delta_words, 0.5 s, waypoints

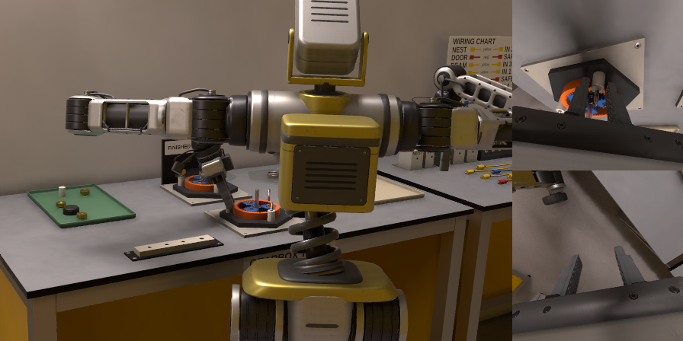R 467 388 1655, 0 100 0, -3 0 100, 50. L -46 510 1667, 40 91 2, -3 0 100, 25. Base. Camera 1409, 1 25 97, 100 -4 0

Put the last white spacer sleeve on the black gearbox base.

L up 15 close 3 B500500500
